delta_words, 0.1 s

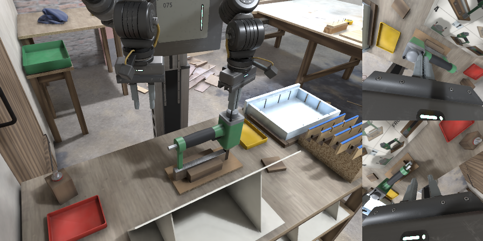R -93 359 532, 0 100 0, -100 0 -6, 28. L 157 413 605, 0 100 0, -72 0 -69, 3. Base. Camera 687, 0 61 79, 100 -1 0

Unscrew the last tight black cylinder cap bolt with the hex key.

R right 0 L right 1 down 4 away 1 tipaway 0 close 3 B500500500
